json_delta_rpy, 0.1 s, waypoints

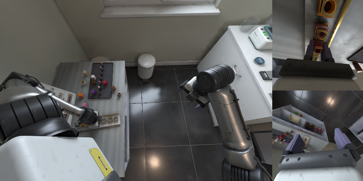R 493 18 382, 0 0 -100, 0 -100 0, 94. L 68 305 50, 1 0 -100, 52 85 0, 23. Base. Camera 198 44 857, 26 30 -92, 76 -65 0

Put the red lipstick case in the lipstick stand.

{"right": {"position": {"x": -0.1, "y": 0.2, "z": -0.1}}, "left": {"position": {"x": -1.5, "y": 1.3, "z": -6.0}, "rotation": {"roll": 0.1, "pitch": 0.1, "yaw": -0.1}, "grip": 0.14}}
